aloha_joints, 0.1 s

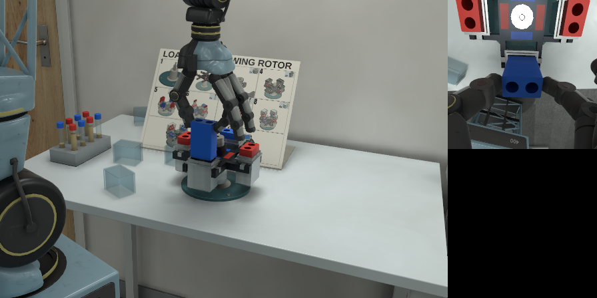R joints -2 0 3 120 0 60 78, 525 39 189, 1 0 -100, 30 -96 0, 46, tips 0 -36 176, 30 95 177, 0 33 178, -30 95 176. Torso joints 321. Base. Camera -213 -663 514, 70 61 -36, 67 -74 3
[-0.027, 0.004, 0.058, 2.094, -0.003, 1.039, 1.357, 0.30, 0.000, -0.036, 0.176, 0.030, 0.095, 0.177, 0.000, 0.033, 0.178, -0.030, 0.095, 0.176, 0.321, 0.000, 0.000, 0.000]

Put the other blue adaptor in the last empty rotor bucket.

[-0.028, 0.005, 0.058, 2.099, -0.003, 1.031, 1.358, 0.21, 0.000, -0.028, 0.174, 0.030, 0.095, 0.176, 0.000, 0.021, 0.175, -0.030, 0.095, 0.176, 0.321, 0.000, 0.000, 0.000]
